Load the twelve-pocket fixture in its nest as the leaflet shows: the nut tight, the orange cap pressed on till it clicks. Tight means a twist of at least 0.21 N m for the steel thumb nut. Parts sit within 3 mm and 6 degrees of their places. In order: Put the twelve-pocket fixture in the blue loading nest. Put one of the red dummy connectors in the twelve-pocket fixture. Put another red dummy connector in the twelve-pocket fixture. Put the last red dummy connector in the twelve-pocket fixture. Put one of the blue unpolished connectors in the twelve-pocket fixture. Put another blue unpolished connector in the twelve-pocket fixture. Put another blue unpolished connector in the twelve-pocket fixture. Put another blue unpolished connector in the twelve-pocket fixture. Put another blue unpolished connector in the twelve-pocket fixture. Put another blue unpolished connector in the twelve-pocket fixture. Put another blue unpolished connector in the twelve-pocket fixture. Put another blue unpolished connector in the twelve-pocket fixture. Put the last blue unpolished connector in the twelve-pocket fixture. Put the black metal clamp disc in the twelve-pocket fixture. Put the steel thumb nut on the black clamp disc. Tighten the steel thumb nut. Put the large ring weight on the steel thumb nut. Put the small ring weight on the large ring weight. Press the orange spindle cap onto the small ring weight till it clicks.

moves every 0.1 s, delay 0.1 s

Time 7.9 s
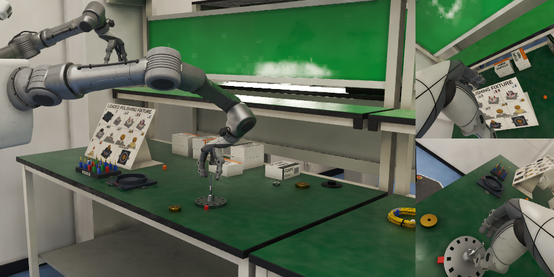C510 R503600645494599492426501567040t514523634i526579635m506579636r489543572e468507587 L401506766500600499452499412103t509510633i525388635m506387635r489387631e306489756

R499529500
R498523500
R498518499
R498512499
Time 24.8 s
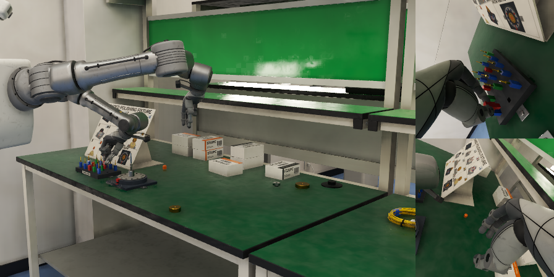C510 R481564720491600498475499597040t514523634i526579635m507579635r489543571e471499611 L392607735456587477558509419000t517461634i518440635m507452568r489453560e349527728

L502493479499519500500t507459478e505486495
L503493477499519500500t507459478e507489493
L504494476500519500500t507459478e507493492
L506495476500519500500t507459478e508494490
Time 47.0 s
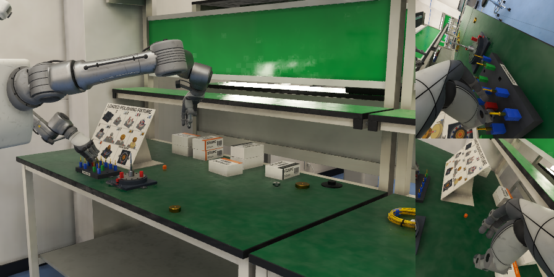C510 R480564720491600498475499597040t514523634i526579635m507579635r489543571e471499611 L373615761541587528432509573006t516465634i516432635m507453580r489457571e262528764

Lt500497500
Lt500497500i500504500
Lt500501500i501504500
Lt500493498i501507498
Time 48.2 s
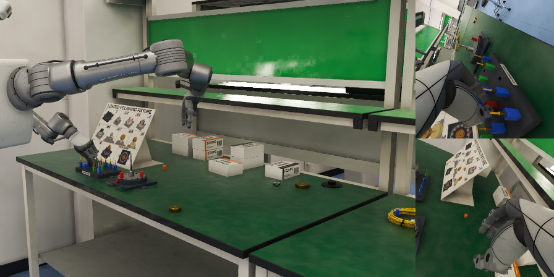C510 R480564720491600498475499597040t514523634i526579635m507579635r489543571e471499611 L373615761541587528432509573000t517461633i517439635m507453573r489456565e262528764

L499499499t505460478m500500497r500499497
L499497499t505460478m500500497
L499495500t505460478m500499497r500499498
L499491500t505460478
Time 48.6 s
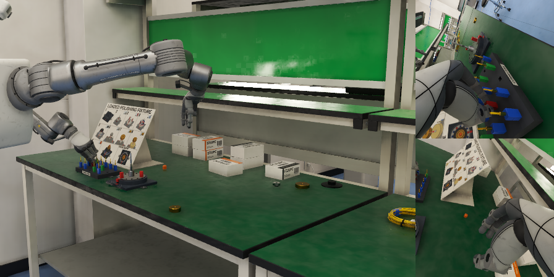C510 R480564720491600498475499597040t514523634i526579635m507579635r489543571e471499611 L373614761541587528432509573000t517461633i517439635m507453569r489455561e262528764

L499487499t505460478i508537477r500499499
L501480497t505460478
L505474495500501500500t505460478
L513471488500504500500t505460478
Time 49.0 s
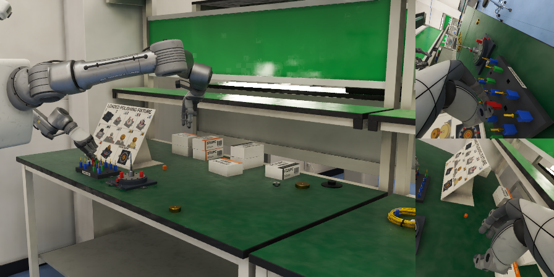C510 R480564720491600498475499597040t514523634i526579635m507579635r489543571e471499611 L374608760541587528432509573000t517460633i517439635m507452568r489454560e262523765

L522471482500507500500t505460478
L532477474500510500500t505460478
L537485470500512500500t505460478
L539491467500514500500t505460478
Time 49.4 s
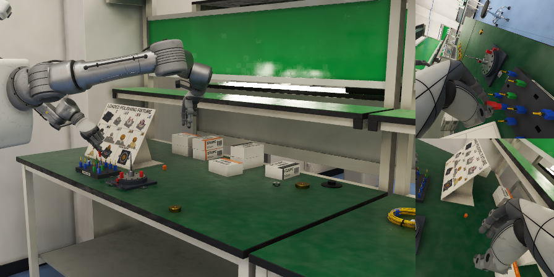C510 R480564720491600498475499597040t514523634i526579635m507579635r489543571e471499611 L383598753544587524439508579000t517460633i517439635m507452568r489454560e271514766

L539494467500514500500t505460478
L538499466500514500500t505460478e548507494
L539502466500514500500t505460478
L539505467500514500500t505460478
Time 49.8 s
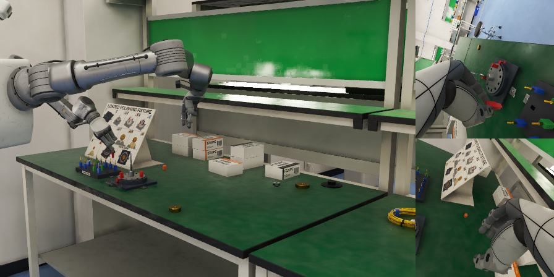C510 R481564720491600498475499597040t514523634i526579635m507579635r489543571e471499611 L402596737548587514459508591000t517460633i517439635m507452568r489454560e291512764

L538507469500514499500t505460478
L533511472500511499500t505460478
L526515477500508499500t505460478
L516516485t505460478
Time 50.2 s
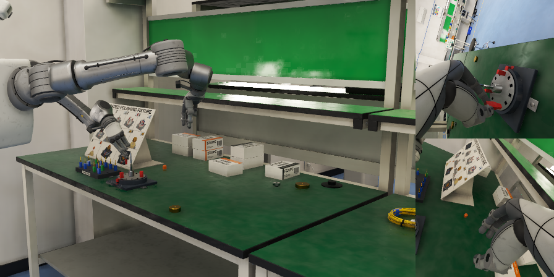C510 R481564720491600498475499597040t514523634i526579635m507579635r489543571e471499611 L418601724549587505476508597000t517460633i517439635m507452568r489454560e311518758

L508515491500501500500t505460478
L502509496t505460478
L499503499t505460478
Lt505460478
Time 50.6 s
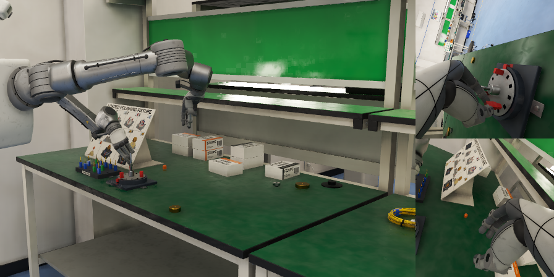C510 R480564720491600498475499597040t514523634i526579635m507579635r489543571e471499611 L422606720549587503478509597000t517460633i517439635m507452568r489454560e318524755

Lt505460478
Lt505460478
Lt505460478
Lt505460478
Lt505460478
Lt505460478
Lt505460478
L498499500t505460478
Lt505460478
L498500499500501500500t505460478
L499502498500501501500t505460478
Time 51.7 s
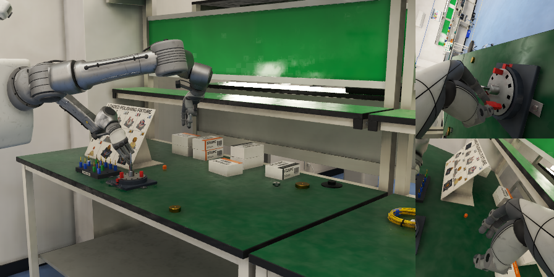C510 R480564720491600498475499597040t514523634i526579635m507579635r489543571e471499611 L421606721549587504478508597000t517460633i517439635m507452568r489454560e317524755

L499503498500501502500t505460478
L499503499t505460478
L499502499t505460478
L498503499t506460478
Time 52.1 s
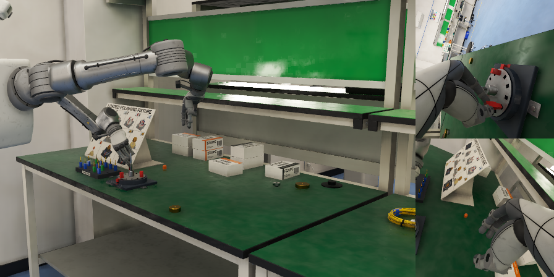C510 R481564720491600498475499597040t514523634i526579635m507579635r489543571e471499611 L421608720548588503479508598000t517460633i517439635m507452568r489454560e319524754

L498503499t506460478
L499503500t506460478
L499503500t505460478
Lt505460478
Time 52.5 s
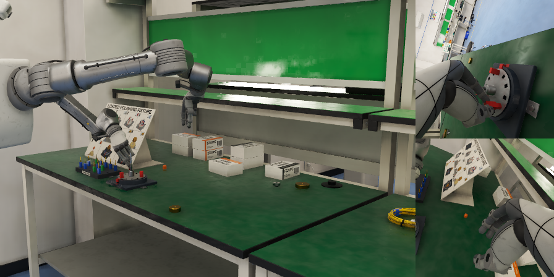C510 R480564720491600498475499597040t514523634i526579635m507579635r489543571e471499611 L421609720548588503479508598000t517460633i517439635m507452568r489454560e319525754

Lt505460478
Lt505460478
Lt505460478
L498501499t505460478
L498497499t505460478
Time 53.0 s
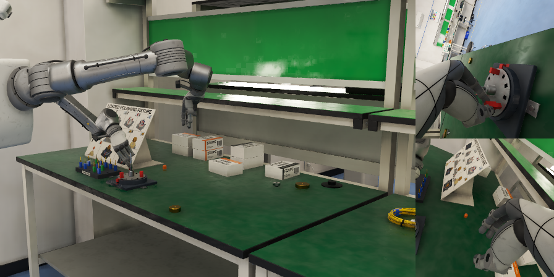C510 R480564720491600498475499597040t514523634i526579635m507579635r489543571e471499611 L421609720548588503479508598000t517460633i517439635m507452568r489454560e319525754

L499495500t505460478
L501496500t505460478
Lt505460478
L500499500t506460478
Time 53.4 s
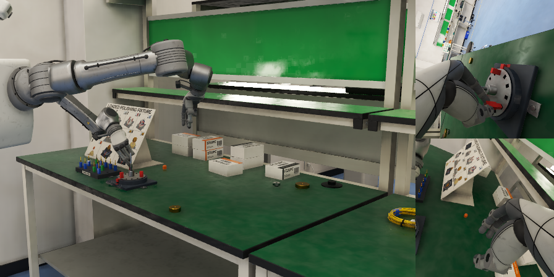C510 R481564720491600498475499597040t514523634i526579635m507579635r489543571e471499611 L422608720548588503479508598000t517460633i517439635m507452568r489454560e319524754

L499501500t506460478
L499503500t506460478
L499503500t506460478
L499503500t506460478
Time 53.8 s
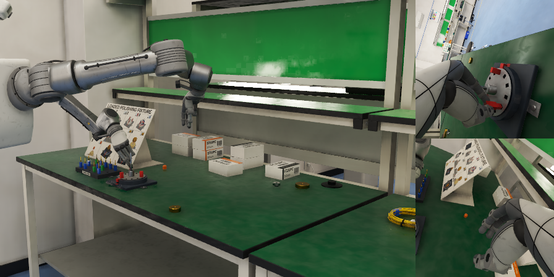C510 R480564720491600498475499597040t514523634i526579635m507579635r489543571e471499611 L422609720548588503479508598000t517460633i517439635m507452568r489454560e319525754

L499502499t506460478
Lt506460478
Lt506460478
Lt506460478
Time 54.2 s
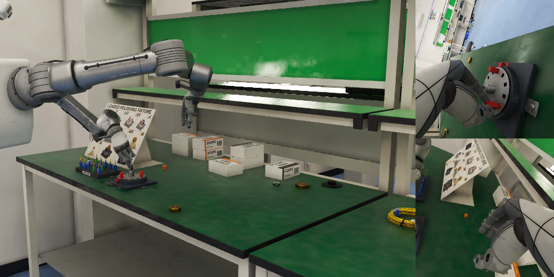C510 R480564720491600498475499597040t514523634i526579635m507579635r489543571e471499611 L422610720548588503479508598000t517460633i517439635m507452568r489454560e319526754

Lt506460478
L498500499t506460478
L498502499t506460478
L498504500t506460478
L499503500t506460478
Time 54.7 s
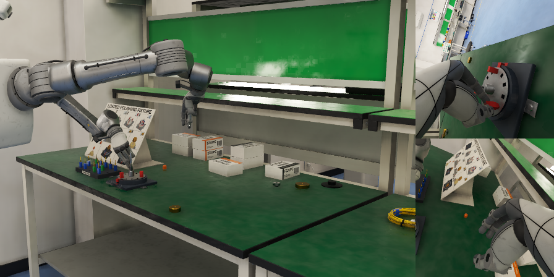C510 R480564720491600498475499597040t514523634i526579635m507579635r489543571e471499611 L422610720548588503479508598000t517460633i517439635m507452568r489454560e319526754

Lt503479492i504521491
Lt500501500i500501500
Li499500500
Li497500500
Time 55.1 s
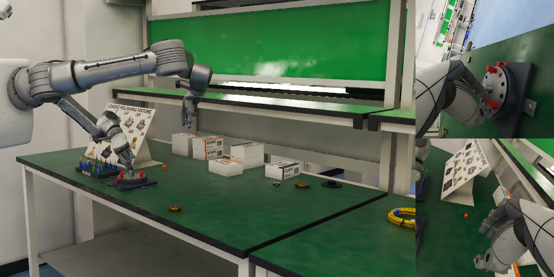C510 R480564720491600498475499597040t514523634i526579635m507579635r489543571e471499611 L422611720548588503479508598001t516462634i519437635m507452568r489454560e319527754

Lt500500499i499500499
Li499499499
Lt499504499i499496499m500500501r500500501
Lt499506501i499494500m500500502r500502505
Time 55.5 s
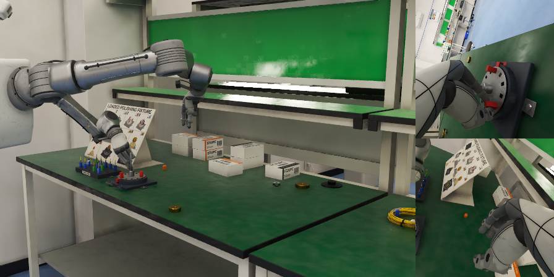C510 R481564720491600498475499597040t514523634i526579635m507579635r489543571e471499611 L422611720548588503479508598003t516464633i517436635m507452568r489454560e319527754

Lt499505501m500501507r500501506
Lt500502501i500498501m500501505r500501506
Lm500503505r500501506
Lm499502504
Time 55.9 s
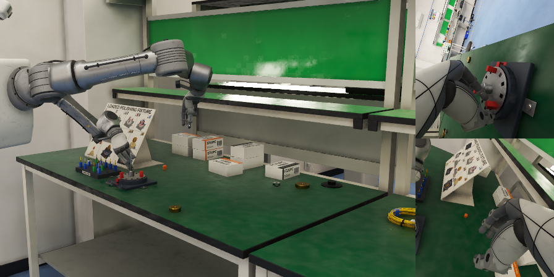C510 R480564720491600498475499597040t514523634i526579635m507579635r489543571e471499611 L422611720548588503479508598011t515469634i516430635m507453574r489455567e319527754

L499497500r500501503
L499493500m500500502
L499487499m500499502
L499482499
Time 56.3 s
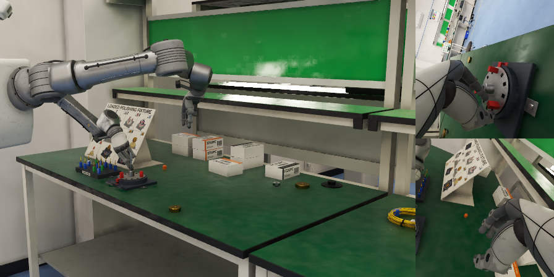C510 R481564720491600498475499597040t514523634i526579635m507579635r489543571e471499611 L422609720548588503479508598010t515469634i517430636m507455577r489457571e319526754

L496479503
L490478509m500499501
L483481516500498500500m500499501
L478486524500494500500m500499501
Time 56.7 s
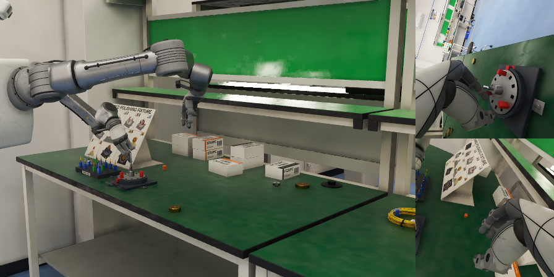C510 R481564720491600498475499597040t514523634i526579635m507579635r489543571e471499611 L420601723548588503479508597010t515469634i517430636m507454579r489457571e317520755

L474492528500490499500m500499501
L471497530500486499500
L472502529500483499500
L474507527500482499500
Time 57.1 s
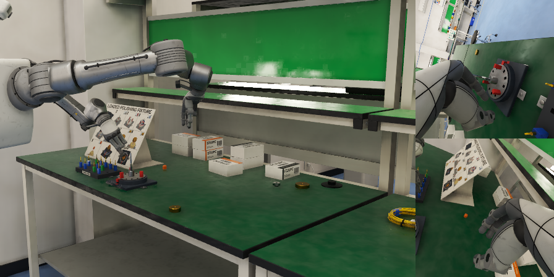C510 R480564720491600498475499597040t514523634i526579635m507579635r489543571e471499611 L409598735548587512463508593010t515469634i517430636m507453580r489457571e303516761

L479513522500482500500
L485518516500482500500
L490519509501484499500
L494517503501487499500
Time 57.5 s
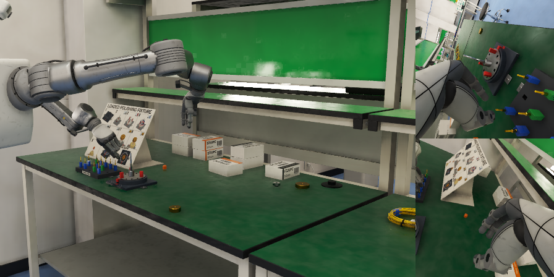C510 R480564720491600498475499597040t514523634i526579635m507579635r489543571e471499611 L402605745543587523440508580010t515469634i517431636m507453580r489457571e291520764

L497511501501492499500
hold
L499500499500499500500
hold
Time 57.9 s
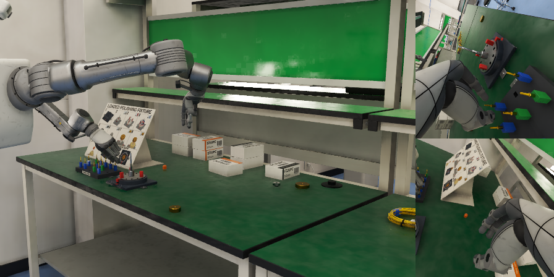C510 R480564720491600498475499597040t514523634i526579635m507579635r489543571e471499611 L401609746541586528433508573010t515469634i517431636m507453580r489457571e289525764

hold
L499505500
L500510499
L500511499
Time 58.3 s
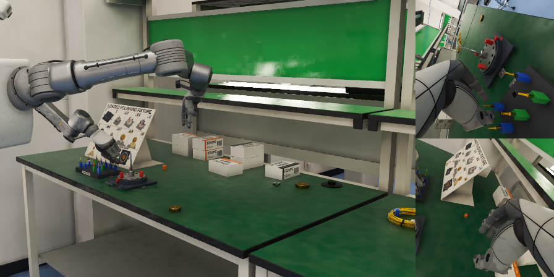C510 R480564720491600498475499597040t514523634i526579635m507579635r489543571e471499611 L401610745541587528432508573010t515469634i517431636m507453580r489457571e289525764

L499508499
L499506499
L499504499
hold
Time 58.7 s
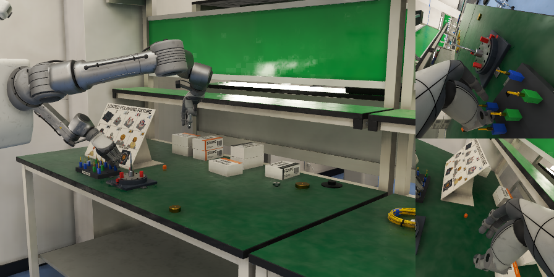C510 R480564720491600498475499597040t514523634i526579635m507579635r489543571e471499611 L401614745541587528432508573010t515469634i517431636m507453580r489457571e289529764

hold
L499499500t500499500i500502500
Lt501496500i500505500
L498500500i500505500
Lt500496500i500506500
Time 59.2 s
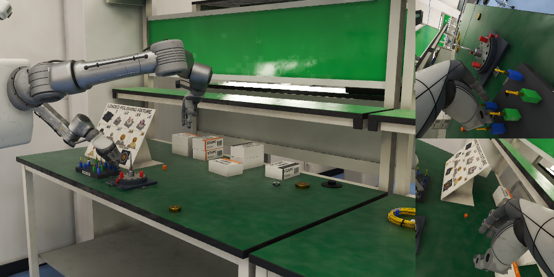C510 R480564720491600498475499597040t514523634i526579635m507579635r489543571e471499611 L401615745541587528432508573008t516467634i517433636m507453580r489457571e290530764

Lt501497500i501506500
Lt501497500i501506500
Lt500494498i501508497
Lt502477491i504523489m500500497r500499498
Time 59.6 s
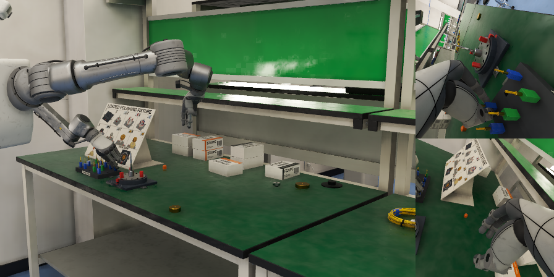C510 R480564720491600498475499597040t514523634i526579635m507579635r489543571e471499611 L401615745541587528432508573002t516464634i517438636m507453580r489457571e289530764

Lt505462482i508536479r500500497
Lt506459478i508539476m500500496r500500497
Lt506459478i507539475m500500497r500500497
Lt505459478m500500497r500500497
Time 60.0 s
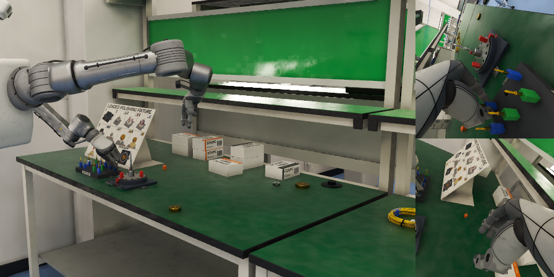C510 R481564720491600498475499597040t514523634i526579635m507579635r489543571e471499611 L401615745541587528432508573000t517462633i518440635m507453576r489457568e289530764

L499497500t505460478m500500497r500500497
L499495500t505460478m500500497r500499497
L498492499t505460478m500500497r500499497
L498489498t505461479i509540475m500500497r500499497
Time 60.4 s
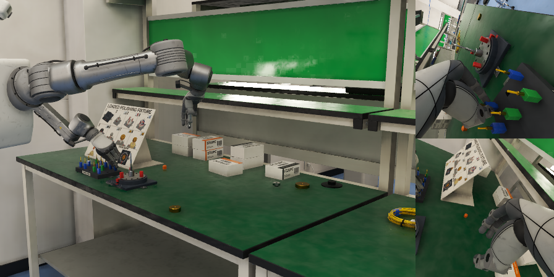C510 R480564720491600498475499597040t514523634i526579635m507579635r489543571e471499611 L401614745541587528432508573000t517461633i518440635m507452573r489456564e289529764

L500486496t505461479m500500497
L502485493500501500500t505461479m500500497r500499498
L505485487500505500500t505461479m500499498
L507487482500510500500t505461479m500499498r500498499
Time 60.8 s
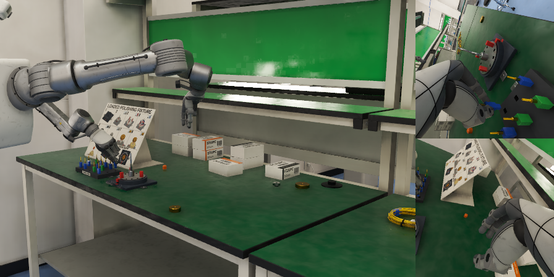C510 R480564720491600498475499597040t514523634i526579635m507579635r489543571e471499611 L402608743541587528433508574000t517461633i517440635m507452569r489455561e290525764

L509488477500515500500t505461479
L510489474500518500500t505461479
L511489472500519500500t505461479
L512491471500520500500t505461479
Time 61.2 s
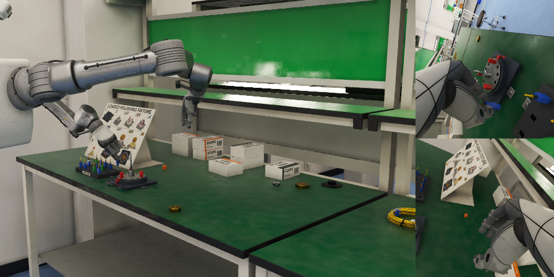C510 R481564720491600498475499597040t514523634i526579635m507579635r489543571e471499611 L406604734546587520448508585000t517461633i517440635m507451568r489453560e296520763

L512492470500520500500t505461479
L512493469499520500500t505461479
L513494469499520500500t505461479
L513495469500520500500t505461479
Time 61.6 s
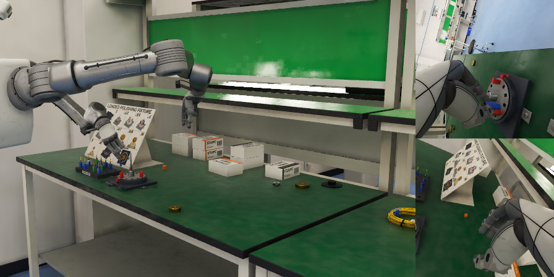C510 R481564720491600498475499597040t514523634i526579635m507579635r489543571e471499611 L412601719550587503479508597000t517461633i517440635m507451568r489453560e307518760

L513496469500520500500t505461479
L512498471500520500500t505461479
L511501473500520500500t505461479
L509504477500519500500t505461479
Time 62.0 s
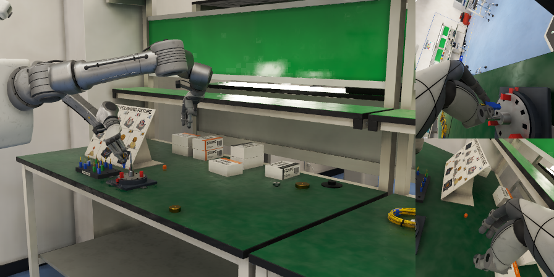C510 R481564720491600498475499597040t514523634i526579635m507579635r489543571e471499611 L417600706549587489509508599000t517461633i517440635m507451567r489453560e321519754

L507507483500516500500t505461479
L504510488500512500500t505461479
L502511493500507500500t505461479
L500509496t505461479
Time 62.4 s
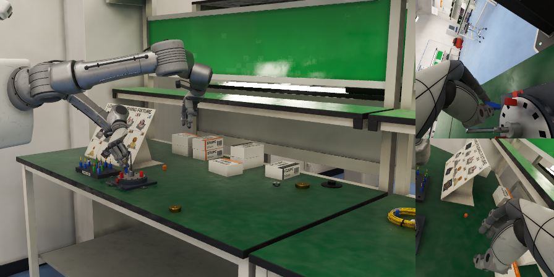C510 R481564720491600498475499597040t514523634i526579635m507579635r489543571e471499611 L420603699546587479528508596000t517461633i517440635m507451568r489453560e331523747

L499505498t505461479
Lt505461479
L499499500t505461479
Lt505461479
Lt505461479
L498502500502500501500t505461479
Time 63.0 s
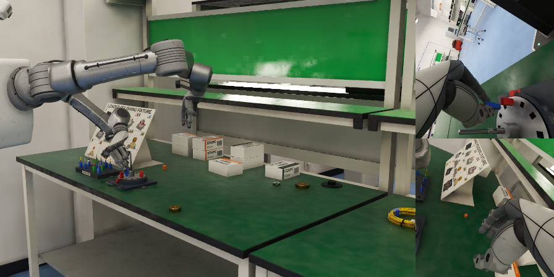C510 R480564720491600498475499597040t514523634i526579635m507579635r489543571e471499611 L421606698545587478530508595000t517461633i517440635m507451568r489453560e333525745

L497505500503501503500t505461479
L498505499t505461479
L498504499t505461479
L498503500t505461479
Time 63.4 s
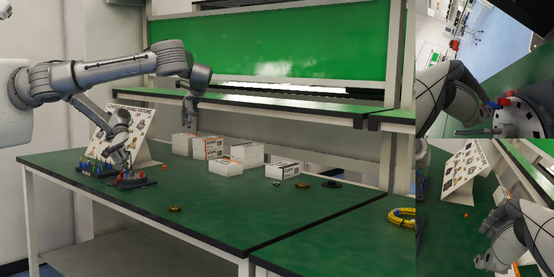C510 R481564720491600498475499597040t514523634i526579635m507579635r489543571e471499611 L420608698542588480531507595000t517461633i517440635m507451567r489453560e334525744

L498503500t505461479
L498503499t505461479
L498502499t505461479
L499501499t505461479
